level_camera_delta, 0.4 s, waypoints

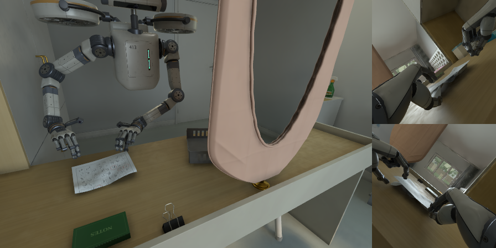R -442 384 621, 44 80 -41, 58 -60 -55, 0, tips 15 41 124, 23 50 125, 6 50 125, -10 41 61, -21 40 55. L -274 393 680, -5 66 -75, 5 75 66, 44, tips 15 -17 124, 24 -77 125, 6 -76 125, -10 -40 66, -22 -39 59. Camera 438, 1 36 93, 100 -2 0

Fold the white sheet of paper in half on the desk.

R500500500500501500501t500504499i499498499m500498499r500500500l500500500 L499503497500500500501t500500500i501500501m500500500r500500499l500500500
